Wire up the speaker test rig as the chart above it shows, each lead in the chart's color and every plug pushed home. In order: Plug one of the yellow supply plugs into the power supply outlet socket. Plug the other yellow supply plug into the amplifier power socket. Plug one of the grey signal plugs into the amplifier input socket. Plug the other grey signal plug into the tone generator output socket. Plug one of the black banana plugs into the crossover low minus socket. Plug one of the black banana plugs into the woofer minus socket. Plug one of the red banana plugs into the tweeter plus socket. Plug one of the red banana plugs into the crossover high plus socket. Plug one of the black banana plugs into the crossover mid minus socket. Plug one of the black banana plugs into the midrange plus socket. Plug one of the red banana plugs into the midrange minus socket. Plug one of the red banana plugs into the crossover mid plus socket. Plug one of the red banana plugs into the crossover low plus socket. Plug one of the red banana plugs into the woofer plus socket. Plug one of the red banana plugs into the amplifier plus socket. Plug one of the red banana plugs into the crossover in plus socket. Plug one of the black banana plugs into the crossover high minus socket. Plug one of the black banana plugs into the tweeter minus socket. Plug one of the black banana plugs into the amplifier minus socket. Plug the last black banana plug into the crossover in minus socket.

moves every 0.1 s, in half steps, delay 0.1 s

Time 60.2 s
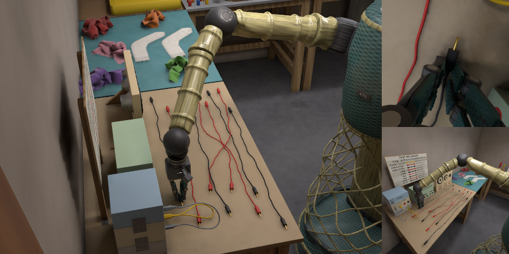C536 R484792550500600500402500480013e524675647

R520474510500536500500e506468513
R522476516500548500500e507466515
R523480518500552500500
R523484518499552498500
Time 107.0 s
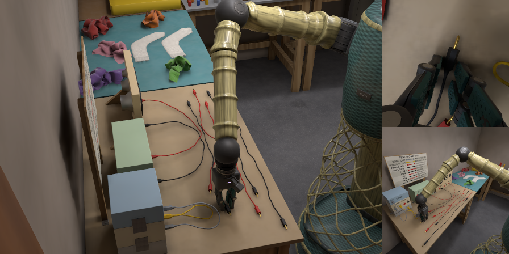C536 R525795539500600500404500472022e533662633

R500502500500500500478
hold
hold
hold
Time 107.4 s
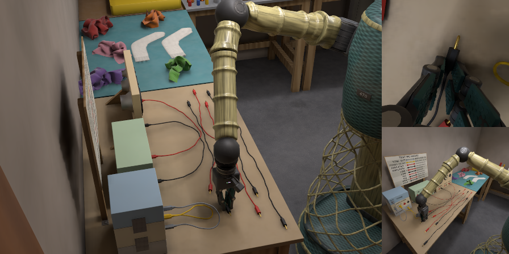C536 R525795539501600500404500472013e532662633

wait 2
R499484503
R497468505500502500500
R491448511498512501500e501472529
R483440520500526500500
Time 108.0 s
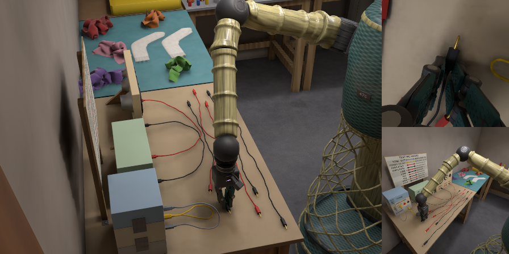C536 R524792540500600500404500472013e533660635

R472440536499538498500
R461446550499548498500
R456460560498554501500e504460553
R457478562500554500500e503470547
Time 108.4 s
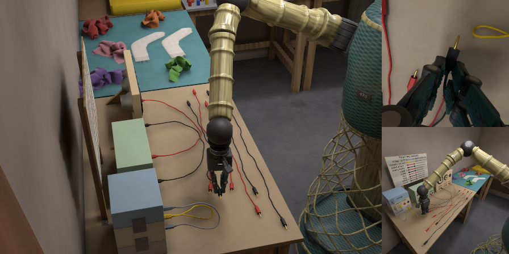C536 R518779547501600498400501499013e534651644

R457490562500554500500e502476539
R458498560500554500500e504478532
R460502559501552502500e505482528
R460506559501554502500
